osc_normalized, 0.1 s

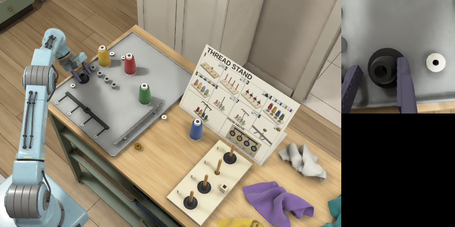R 566 353 25, 0 -62 -79, -100 0 0, 46. Base. Camera -21 -639 1464, 42 34 -84, 66 -75 2

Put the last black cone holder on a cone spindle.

[0.000, 0.000, 0.000, 0.000, 0.000, 0.000, 0.83, 0.000, 0.000, 0.000]
